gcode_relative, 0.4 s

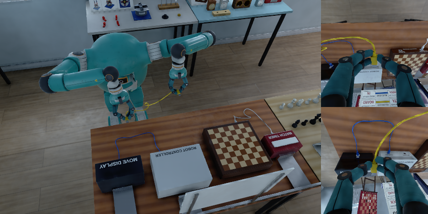R 528 -15 272, 32 15 -93, -16 98 11, 7, tips 0 -13 145, 12 9 146, -12 12 147. L 417 282 274, 19 3 -98, 7 100 5, 7, tips 0 13 145, 12 -11 145, -12 -13 146. Base. Camera 1205 -27 1178, -60 16 -78, 23 97 2

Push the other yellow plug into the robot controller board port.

T1 G91 G1 X0.0 Y0.0 Z0.0 A0.0 B0.0 C0.0 S0.0
T2 G91 G1 X0.0 Y0.0 Z0.0 A0.0 B0.0 C0.0 S0.0
M100 (base) 13.6 68.8 0.1
